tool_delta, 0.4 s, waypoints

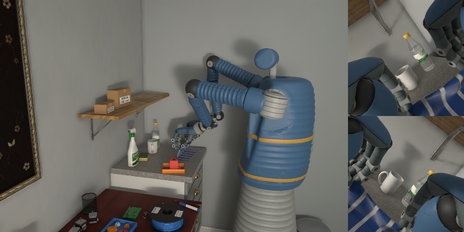R 124 676 2194, -33 94 12, -92 -35 16, 0, tips 27 66 195, 38 88 199, 7 83 197, -22 83 194. L 46 678 2022, -32 94 12, 80 34 -50, 0, tips 27 -65 196, 37 -88 199, 7 -84 197, -22 -84 194. Camera 1637, 0 21 98, 100 0 0

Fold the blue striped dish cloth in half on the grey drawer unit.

R506484516484497502500t502517493i499487495m501498499 L499510518516498503501t502481493i499514495m500501499r500499500
